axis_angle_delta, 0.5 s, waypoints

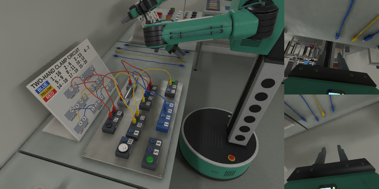R 764 -77 239, 80 -2 -60, 11 99 12, 39. L 363 -12 83, -77 0 -63, 0 -100 0, 39. Base. Camera 283 1099 684, 23 -73 -65, -96 -29 -1

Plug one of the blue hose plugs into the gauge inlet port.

right position: 1.5 0.9 0.1; rotation: -0.68 -0.11 0.73 9.9
left position: -0.1 -1.2 -2.2; rotation: 0.07 1.00 0.03 2.9; gripper: 4.0
